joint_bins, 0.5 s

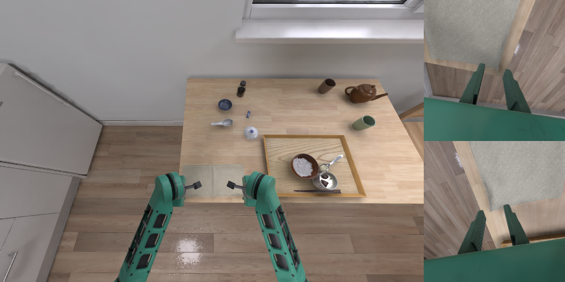R joints -17 -45 44 103 133 131 60, 269 -150 45, -5 0 -100, 100 0 -5, 38. L joints -20 -49 51 97 135 128 65, 268 133 44, -5 0 -100, -100 0 5, 38. Torso joints 425. Base. Head 0 69. Camera 256 0 742, 36 0 -93, 0 -100 0

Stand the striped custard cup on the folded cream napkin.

193 110 170 131 91 175 66 136 156 110 149 145 105 160 117 92 128 128 128 128 128 128
